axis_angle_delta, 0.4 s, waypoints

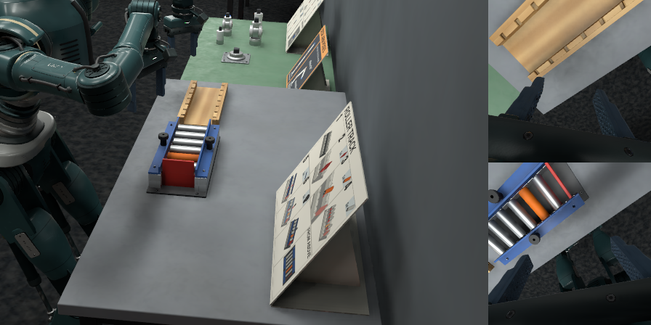R 322 -101 220, 0 0 -100, -40 -92 0, 104. L 321 410 152, 0 0 -100, -76 -65 0, 66. Base. Camera 650 -1512 858, -5 87 -49, 99 9 5

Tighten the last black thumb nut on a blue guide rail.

right position: -0.3 -1.4 1.3; rotation: 0.00 0.00 1.00 15.2; gripper: 11.0
left position: 0.0 0.0 0.0
base: 0.0 0.0 0.0
